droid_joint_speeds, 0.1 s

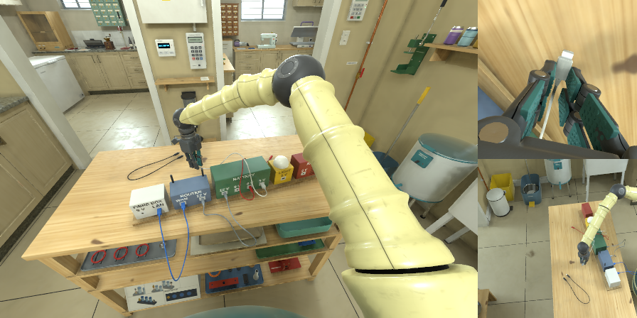R joints 114 2 47 74 -51 -66 -3, 836 99 64, -4 -6 -100, 82 -58 0, 16. Torso joints 630. Base. Camera 136 -12 630, 78 -11 -62, -14 -99 0

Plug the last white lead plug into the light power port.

[0.28, 0.15, 0.03, 0.23, 0.09, -0.10, 0.17, 1.00, -0.011, 0.000, 0.000, 0.00]
